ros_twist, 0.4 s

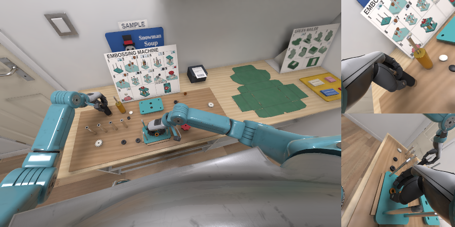R 360 -2 48, 1 3 -100, 36 93 3, 24, tips 15 28 124, 24 66 125, 7 66 126. L 576 264 91, 0 0 -100, -99 17 0, 26, tips 15 -26 124, 24 -68 125, 6 -67 125. Base. Camera 112 -17 624, 52 -13 -85, -24 -97 0

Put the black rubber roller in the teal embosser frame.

right_twist: {linear: {x: 0.002, y: -0.028, z: 0.165}, angular: {x: -0.02, y: 0.00, z: -0.36}}
right_gripper: {position: 0.025}
right_thumb: {thumb_x: 0.000, thumb_y: 0.000, thumb_z: 0.000}
right_index: {index_x: -0.002, index_y: 0.002, index_z: 0.000}
right_middle: {middle_x: 0.000, middle_y: 0.000, middle_z: 0.000}
left_twist: {linear: {x: -0.027, y: -0.041, z: 0.144}, angular: {x: 0.00, y: 0.00, z: 0.02}}
left_gripper: {position: 0.011}
left_thumb: {thumb_x: -0.002, thumb_y: 0.004, thumb_z: 0.005}
left_index: {index_x: 0.000, index_y: 0.000, index_z: 0.000}
left_middle: {middle_x: -0.002, middle_y: 0.000, middle_z: 0.000}
cmd_vel: {linear: {x: 0.000, y: 0.000}, angular: {z: 0.000}}
